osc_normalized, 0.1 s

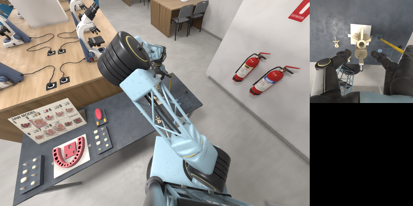R 682 302 326, 6 2 -100, 63 -77 2, 57, tips 0 -42 176, 30 122 159, 0 39 178, -30 122 159. Camera 9 215 998, 54 9 -84, 16 -99 0

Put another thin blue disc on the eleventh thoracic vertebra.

[0.023, 0.017, 0.027, -0.001, 0.000, -0.014, 0.24, 0.000, 0.000, 0.000, 0.000, 0.000, 0.000, 0.000, 0.000, 0.000, 0.000, 0.000, 0.000]
